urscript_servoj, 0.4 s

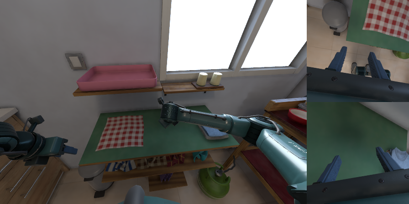R joints 65 35 -77 110 30 -98 37, 527 -169 127, 58 -27 -77, 33 -79 52, 80. L joints 15 69 -13 136 -115 87 -133, 379 288 157, 37 -11 -92, -3 -99 10, 50. Torso joints 402. Base. Head -8 35. Camera 117 -12 547, 81 -11 -57, -14 -99 0
servoj([1.1264, 0.6116, -1.3386, 1.9133, 0.5198, -1.7031, 0.6411]) # right
rq_move(69) # right
servoj([0.2532, 1.2015, -0.2259, 2.3717, -2.0049, 1.5210, -2.3232]) # left
rq_move(140) # left
set_torso([0.402])
set_base([0.000, 0.000, 0.0000])
set_head([-0.1399, 0.6125])

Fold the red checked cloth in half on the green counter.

servoj([0.9842, 0.3624, -1.2189, 1.7987, 0.5588, -1.7321, 1.0507]) # right
servoj([0.4026, 0.9445, -0.4961, 2.1812, -2.3269, 1.5450, -2.3807]) # left
set_head([-0.1370, 0.6106])
